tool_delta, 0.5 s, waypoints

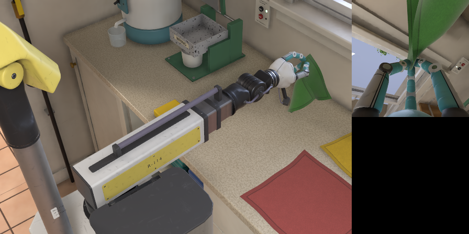R 355 954 1271, 77 15 62, -63 1 78, 5, tips 0 -8 146, 9 8 148, -9 8 147. Camera 2114, -4 67 74, 100 6 0

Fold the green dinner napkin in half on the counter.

R500500500500500500495t500505497i500497499m500498500
